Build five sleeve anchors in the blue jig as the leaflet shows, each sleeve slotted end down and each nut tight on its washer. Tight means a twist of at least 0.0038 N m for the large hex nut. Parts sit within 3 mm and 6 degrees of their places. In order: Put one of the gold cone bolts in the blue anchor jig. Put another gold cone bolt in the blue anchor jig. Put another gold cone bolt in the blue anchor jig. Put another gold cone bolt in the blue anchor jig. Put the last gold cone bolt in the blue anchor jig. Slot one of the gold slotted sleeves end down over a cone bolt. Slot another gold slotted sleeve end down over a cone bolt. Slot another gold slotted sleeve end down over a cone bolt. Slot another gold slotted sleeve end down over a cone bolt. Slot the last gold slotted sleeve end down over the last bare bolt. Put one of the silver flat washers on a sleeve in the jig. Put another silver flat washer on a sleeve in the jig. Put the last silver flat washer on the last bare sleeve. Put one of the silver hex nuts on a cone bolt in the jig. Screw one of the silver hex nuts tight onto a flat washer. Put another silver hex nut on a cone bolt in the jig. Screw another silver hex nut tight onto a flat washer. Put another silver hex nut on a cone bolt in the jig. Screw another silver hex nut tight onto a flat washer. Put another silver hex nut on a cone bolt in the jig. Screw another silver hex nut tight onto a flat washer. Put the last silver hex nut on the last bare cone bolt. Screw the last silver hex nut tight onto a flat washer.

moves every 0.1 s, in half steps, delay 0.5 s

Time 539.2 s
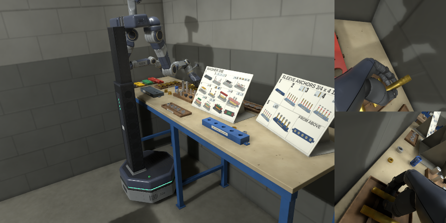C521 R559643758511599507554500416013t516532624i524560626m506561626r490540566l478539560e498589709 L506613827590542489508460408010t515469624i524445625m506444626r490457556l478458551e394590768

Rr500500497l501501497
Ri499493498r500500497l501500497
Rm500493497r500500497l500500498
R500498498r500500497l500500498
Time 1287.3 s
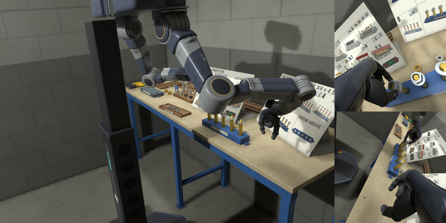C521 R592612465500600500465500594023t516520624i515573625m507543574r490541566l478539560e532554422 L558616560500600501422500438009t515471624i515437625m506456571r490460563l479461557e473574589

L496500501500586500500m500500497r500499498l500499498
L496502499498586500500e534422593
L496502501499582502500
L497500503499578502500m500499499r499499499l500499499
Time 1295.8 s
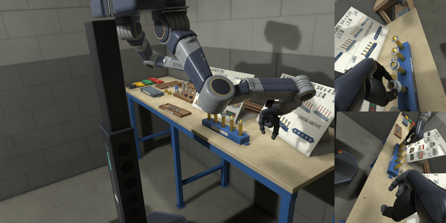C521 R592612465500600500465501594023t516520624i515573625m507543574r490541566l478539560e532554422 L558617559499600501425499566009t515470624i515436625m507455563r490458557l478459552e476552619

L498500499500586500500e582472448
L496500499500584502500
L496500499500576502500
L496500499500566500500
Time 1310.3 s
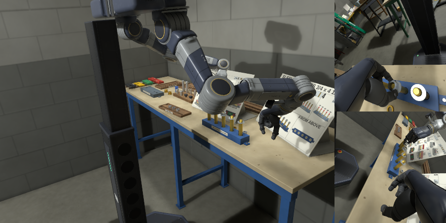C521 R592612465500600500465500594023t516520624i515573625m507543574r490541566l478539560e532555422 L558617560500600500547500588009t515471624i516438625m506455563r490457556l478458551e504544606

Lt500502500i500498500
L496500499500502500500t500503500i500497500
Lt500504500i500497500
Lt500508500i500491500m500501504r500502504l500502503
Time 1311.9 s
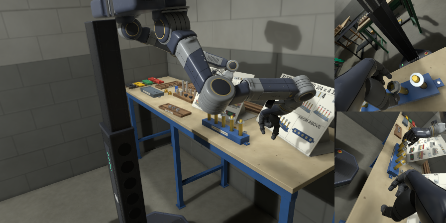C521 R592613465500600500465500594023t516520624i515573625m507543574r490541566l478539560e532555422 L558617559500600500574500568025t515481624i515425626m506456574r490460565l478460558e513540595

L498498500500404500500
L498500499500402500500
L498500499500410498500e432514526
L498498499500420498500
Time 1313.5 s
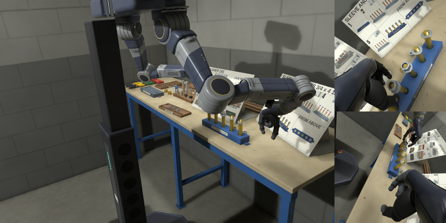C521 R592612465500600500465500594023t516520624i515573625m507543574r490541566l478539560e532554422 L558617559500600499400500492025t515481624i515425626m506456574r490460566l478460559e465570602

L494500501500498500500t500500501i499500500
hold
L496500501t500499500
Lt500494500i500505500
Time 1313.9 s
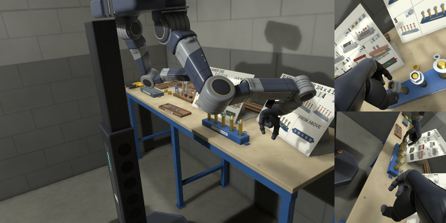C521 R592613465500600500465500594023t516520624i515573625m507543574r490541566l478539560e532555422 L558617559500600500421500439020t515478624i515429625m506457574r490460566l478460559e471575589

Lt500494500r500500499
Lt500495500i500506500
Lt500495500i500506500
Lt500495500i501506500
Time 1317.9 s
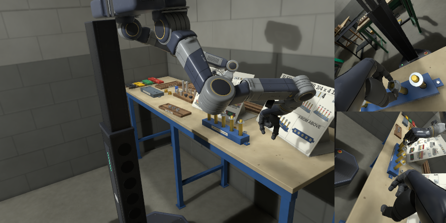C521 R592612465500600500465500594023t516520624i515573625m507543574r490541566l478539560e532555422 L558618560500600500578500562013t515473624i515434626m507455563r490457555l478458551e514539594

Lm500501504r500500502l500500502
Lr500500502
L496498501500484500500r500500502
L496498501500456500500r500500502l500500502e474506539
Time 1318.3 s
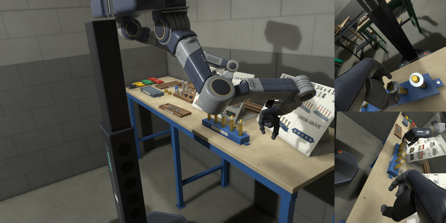C521 R592612465500600500465500594023t516520624i515573625m507543574r490541566l478539560e532555422 L558618560500600500578500562025t515481624i515425626m507456569r490459561l479460556e514539593

L494498501500434498500
L494498501500418498500
L496498501500410498500e425526565
L496498501500408500500
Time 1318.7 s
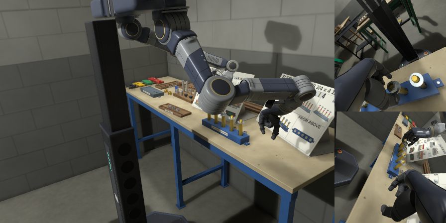C521 R592612465500600500465500594023t516520624i515573625m507543574r490541566l478539560e532555422 L558618559500600501577500563025t515482624i515425626m507457574r490459564l478460558e514539593

L498498499498406500500e417524550
L498500500500404498500
L496500501500408500500
L496498499500416500500e440522514
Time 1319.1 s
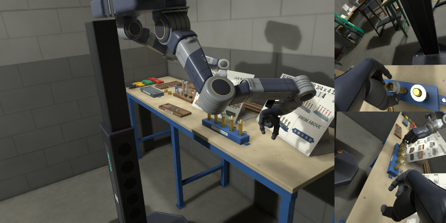C521 R592612465500600500465500594023t516520624i515573625m507543574r490541566l478539560e532555422 L558618560500600501533499594025t515482624i515425626m507457574r490459566l478461559e504543606

L498498500500422498500e446530498
L498500499500424498500
L498500499500424500500
L500500500500422500500
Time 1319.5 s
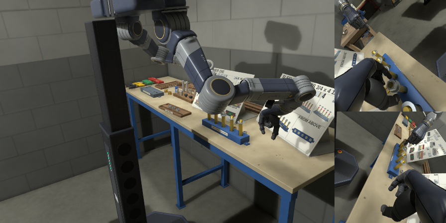C521 R592613465500600500465500594023t516520624i515573625m507543574r490541566l478539560e532555422 L558618560500600501463499593025t515482624i515425626m507457574r490459566l478461559e486548617

L500498502502414500500
L499500502502408500500
L497502503502406500500
L497502503502408501500t500496500i500504500e521536421
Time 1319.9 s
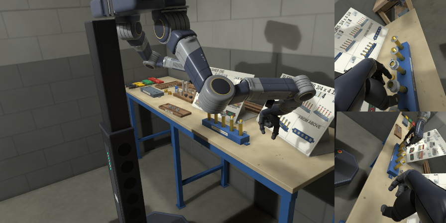C521 R592612465500600500465500594023t516520624i515573625m507543574r490541566l478539560e532554422 L558618559500600500417500556025t515482624i515425626m507457574r490459566l478460559e474554618

L494504501502414501500i500505499l501500500
L495504503502428501500i500503500
L494502501502460501500t500497500i500504500
L496500501t500493499i500507499m500499498r500500498l500500498
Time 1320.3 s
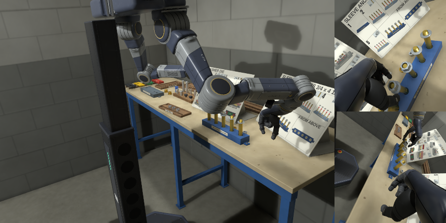C521 R592612465500600500465500594023t516520624i515573625m507543574r490541566l478539560e532554422 L558617559500600499400500493025t515482624i515425626m507457574r490459566l478460559e465570602

Lt500497500i500503500m500499500r500501500l500501500
L496500501500500500500t500502500i500497500
Ll500500501
Lt500497500i500504500r500500501
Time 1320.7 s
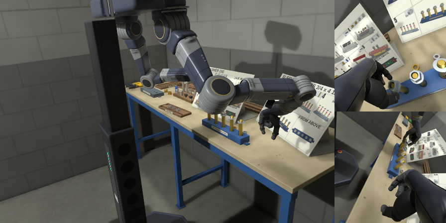C521 R592613465500600500465500594023t516520624i515573625m507543574r490541566l478539560e532554422 L558617559500600500421500439020t515478624i515429625m507457574r490459566l479460559e470575588

Li500504500
Li500504500
Lt500496500i500504500
Li500504500
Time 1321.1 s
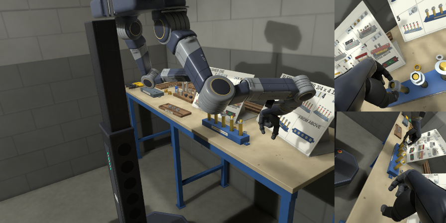C521 R592612465500600500465501594023t516520624i515573625m507543574r490541566l478539560e532554422 L558617560500600500422500438018t515476624i516430625m507456574r490460566l479461559e472575587

Lt500501500i499500500
Lt500497499i500504499r500500499
Lt500492498i501508498m500500497r500500497l500500498
L496500501500504500500t501489497i502511497
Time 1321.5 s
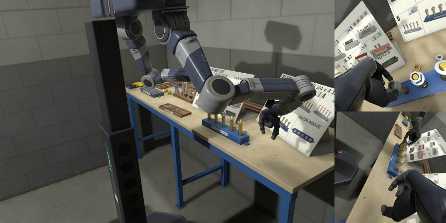C521 R592613465500600500465500594023t516520624i515573625m507543574r490541566l478539560e532554422 L558617559500600501422500438012t516472624i516434625m507456574r490460566l479461559e472575587

L496500501500522500500m500500497r500500497l501500497e486500511
L496500501500540500500t501489497i502511497m500500497r500500497
L496500501500556500500m500500497r500500497l501499498
L496500501498570500500i501511497m500500497r500500497l500500498e468490538
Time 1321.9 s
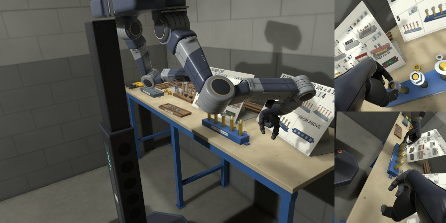C521 R592612465500600500465500594023t516520624i515573625m507543574r490541566l478539560e532554422 L558617559500600501422500438010t515471624i515436625m507456573r490460565l479461559e472575587

L496500501498578500500m500500497r500500497l500500498
L496500501500584500500e501458584
L496502501500586500500m500500497r500499498l500499498
L497502503499586502500
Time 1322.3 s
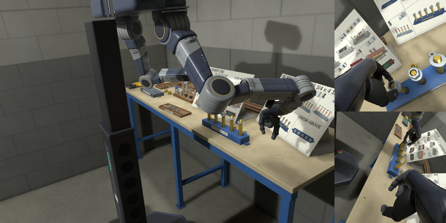C521 R592612465500600500465500594023t516520624i515573625m507543574r490541566l478539560e532555422 L558618559500600501407500462009t516470624i516436625m507456569r490460561l479460556e466575590

L497502503499582502500m500500497r500499498l500499498
L497502503498580500500
L497502503500578500500
L499502502500578500500t500489498m499499500r499499499l500499499
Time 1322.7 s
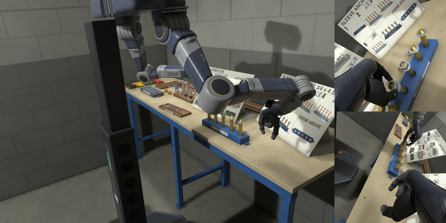C521 R592612465500600500465500594023t516520624i515573625m507543574r490541566l478539560e532555422 L558618559500600501403500524009t516470624i515436625m507456566r490460559l479460553e466567607

L498502500499582502500
L498502499499586502500
L498502499498586500500r500498500
L496502499500586500500e582476456
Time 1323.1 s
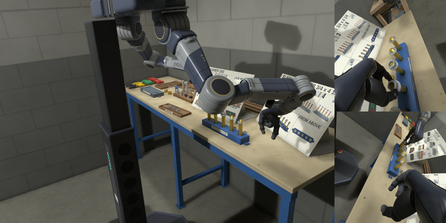C521 R592612465500600500465501594023t516520624i515573625m507543574r490541566l478539560e532555422 L558618560500600501429499571009t516470624i515436625m507456563r490459557l479459552e474554619

L496502499500586502500
L498500500500584502500
L496500499500576502500
L496500499500568502500
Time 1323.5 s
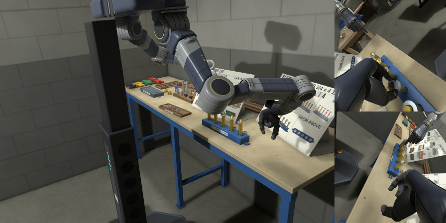C521 R592612465500600500465501594023t516520624i515573625m507543574r490541566l478539560e532555422 L558618560500600501484499599009t515470624i515436625m506455563r490458556l478458551e487549617

L496500499500556502500
L496500499500546502500t502491497i502510497e538482452
L496500499502530500500t501496499i501505499
L496500499502512500500t500501500i500499500
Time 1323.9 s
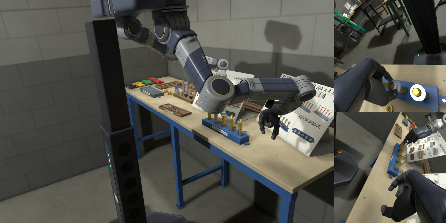C521 R592613465500600500465500594023t516520624i515573625m507543574r490541566l478539560e532554422 L558618560501600500546500589009t515470624i515436625m506455563r490457556l478458551e503543606

Lt500502500i500498500
Lt500503500i500497500
Lt500504500i500496500
Lt500509500i500491500m500500502r500501502l500501501
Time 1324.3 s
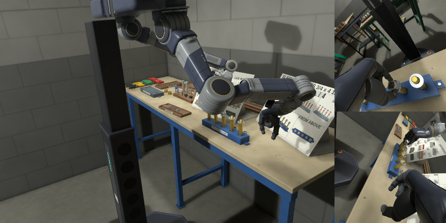C521 R592613465500600500465500594023t516520624i515573625m507543574r490541566l478539560e532555422 L558618560500600500576500565009t515470624i515436625m506455563r490457556l478458551e513539595

Lm500502507r500502506l501502505
Lm500502508r500501504l500501504
Lm500501507r500503504l501502504
Lm500500504r500502504l501502503
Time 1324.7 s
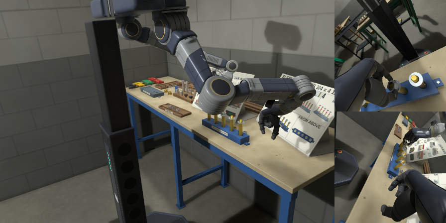C521 R592612465500600500465500594023t516520624i515573625m507543574r490541566l478539560e532555422 L558618560500600500578500563015t515474624i515433625m506455563r490457556l478458551e514539594

L496498501500482500500m500500503
L496498501500454500500l500500502
L496498501500432500500r500499502
L496498501500418500500e435522566
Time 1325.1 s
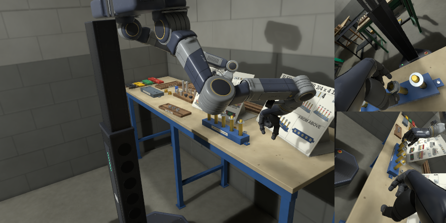C521 R592612465500600500465500594023t516520624i515573625m507543574r490541566l478539560e532555422 L558618560500600500578500563025t515481624i515425625m506457570r490459561l478460555e514539594

L496498501500410498500l500499501
L496498501500406498500e415528559
L496498499500404498500
L498500499500404500500e421520539
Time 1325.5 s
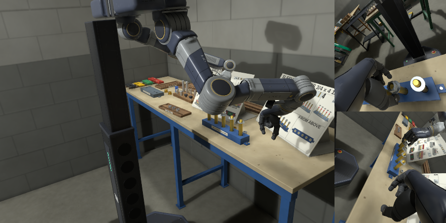C521 R592613465500600500465500594023t516520624i515573625m507543574r490541566l478539560e532555422 L558618559500600501561500579025t515481624i515425625m506457574r490461565l479462558e511541598

L498500499500410500500
L496498499500418498500e436530507
L498498499500422498500
L498500500500424500500e451542483
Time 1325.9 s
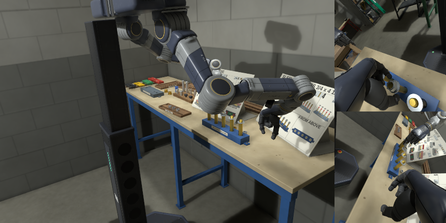C521 R592612465500600500465500594023t516520624i515573625m507543574r490541566l478539560e532555422 L558618560500600501496499600025t515482624i516425625m506457574r490460566l479461559e494546613

L498500500500424500500
L498500500500420498500
L498498500500414498500
L499500502502408500500
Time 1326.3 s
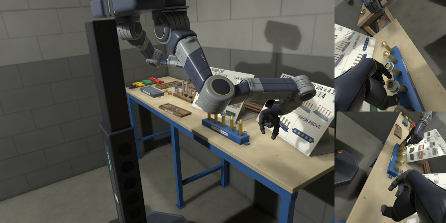C521 R592612465500600500465500594023t516520624i515573625m507543574r490541566l478539560e532554422 L558618559500600501430499571025t515482624i516425625m506457574r490460566l479461559e476553618

L499502502502406501500e500552405
L497502503502408501500t500496500i499504500
L495502503502414501500i500504500r500500499e542510453
L495504503502432501500t500499500i500501500r500501500
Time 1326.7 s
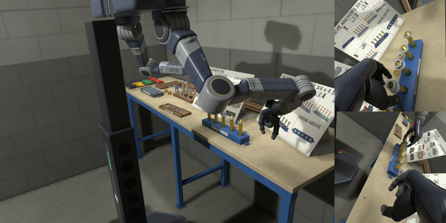C521 R592612465500600500465500594023t516520624i515573625m507543574r490541566l479539560e532555422 L558618559500600500404500526025t515482624i516425625m506457574r490460566l479461559e467564611

L497502503502464501500t500498500i500502500r500501500
Lt500494499i500507499m500500499r500500499l500500499
L494500501500498500500t500499500i500501500m500499500r500499500l500501500
Ll500500501
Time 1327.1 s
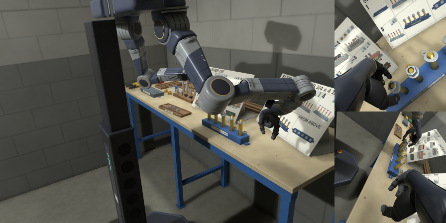C521 R592612465500600500465500594023t516520624i515573625m507543574r490541566l478539560e532554422 L558617559500600499413500451022t515479624i515427625m506457574r490460566l479461559e468576589

Li500498500m500500501r500500501l500500501
Lt500496500i499504500
hold
Lt500495500i500504500
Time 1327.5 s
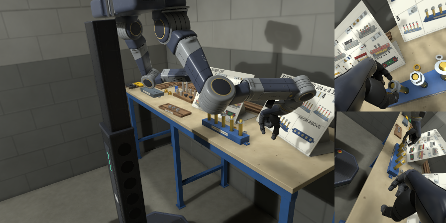C521 R592613465500600500465500594023t516520624i515573625m507543574r490541566l479539560e532554422 L558618560500600500422500438016t515475624i515431625m506457573r490460565l479461559e472575587

Lt500496500i500505500
Lt500496500i500505500
Lt500496500i500505500
L496500501500506500500t500499499i500503499
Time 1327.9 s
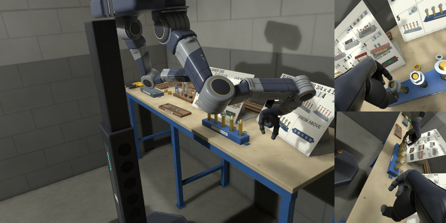C521 R592612465500600500465500594023t516520624i515573625m507543574r490541566l478539560e532554422 L558618559500600500422500438016t515475624i515431625m506457574r490460566l478461560e471575587

L496500501500524500500t500494498i501507498m500500498r500500498l500500498
L496502501500542500500t501490497i502511497m500500497r500500497l501500497
L496500501500558500500t501489497m500500497r500500497e465498525
L496500501500570500500t501489497i502511497m500500497r500500497l501499497
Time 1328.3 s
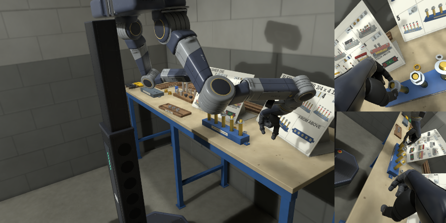C521 R592612465500600500465500594023t516520624i515573625m507543574r490541566l479539560e532554422 L558618559500600500422500438010t515471624i515435626m506457574r490460566l478461560e471575587

L498500500500578500500m500500497r500500497e484476561
L498500500500584500500m500500497r500500497l500500498
L496500501498588500500m500500497r500500497l500500498
L496502501499586502500
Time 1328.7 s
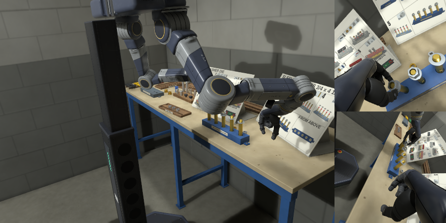C521 R592612465500600500465500594023t516520624i515573625m507543574r490541566l478539560e532554422 L558618559500600500409500457009t515471624i515436625m506457572r490460564l479461558e467576588

L497502503499582502500m500500497r500499497l500499498
L497500503498580500500
L497500503500578500500m500500497l500499498
L498502500500578500500
